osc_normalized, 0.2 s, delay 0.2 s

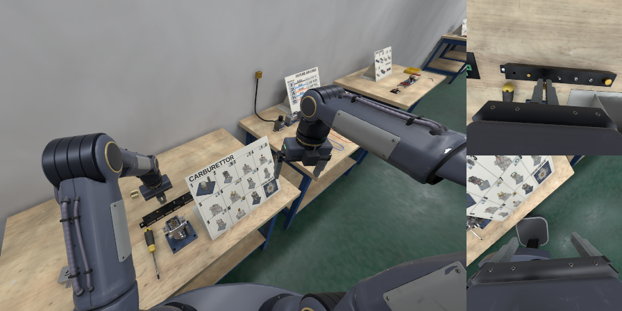R 391 -214 369, 0 0 -100, 0 -100 0, 110. L 509 277 88, 0 0 -100, 55 -84 0, 6. Base. Camera 56 -5 772, 72 -4 -69, -6 -100 0

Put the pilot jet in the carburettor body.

[0.000, 0.000, 0.000, 0.000, 0.000, 0.000, -1.00, -0.139, -0.088, 0.182, 0.000, 0.000, 0.000, 1.00, 0.000, 0.000, 0.000]
